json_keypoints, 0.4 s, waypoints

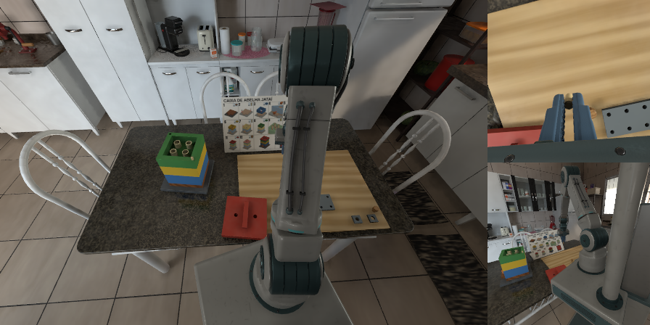R 478 -231 219, 13 -6 -99, -40 -92 0, 8. Base. Camera -4 125 838, 60 -21 -77, -33 -95 0
{"arm": {"points": [463.1, -223.7, 337.4, 484.1, -217.7, 218.5, 472.7, -243.8, 218.6]}, "base": [0.0, 0.0, 0.000]}

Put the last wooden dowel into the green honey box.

{"arm": {"points": [539.9, -93.0, 364.2, 559.3, -90.6, 245.3, 551.3, -109.0, 245.3]}, "base": [0.0, -0.1, 0.000]}
